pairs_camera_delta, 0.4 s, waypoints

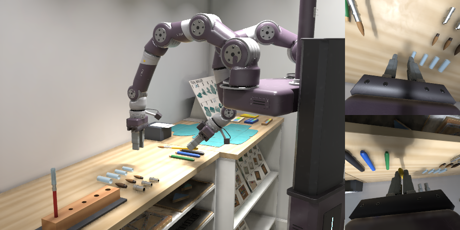R 80 135 1623, -69 67 26, -16 20 -97, 10. L -143 128 1566, -1 98 20, -40 18 -90, 29. Base. Camera 1396, 0 -98 -20

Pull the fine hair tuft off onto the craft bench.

R: position x=+0 y=+0 z=+0 rotation rx=+0.0 ry=+0.0 rz=+0.0 grip=-10 | L: position x=+81 y=-21 z=+65 rotation rx=+0.2 ry=-12.3 rz=-2.6 | base forward=+0 left=+0 turn_left=+0.0
